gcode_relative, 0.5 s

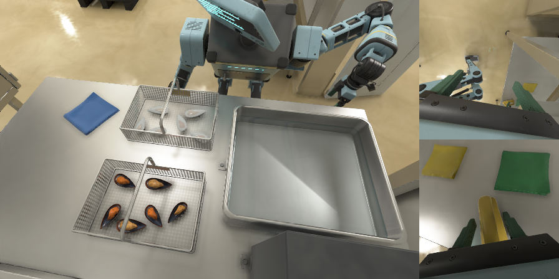R 546 -353 363, 51 27 -82, 46 -89 0, 60. L 265 419 790, -4 -21 -98, 98 -19 1, 110. Camera 987 -37 1514, -52 -9 -85, -15 99 -1

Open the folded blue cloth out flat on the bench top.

T1 G91 G1 X-71.7 Y-45.9 Z69.3 A-0.1 B0.0 C-6.1 S59.5
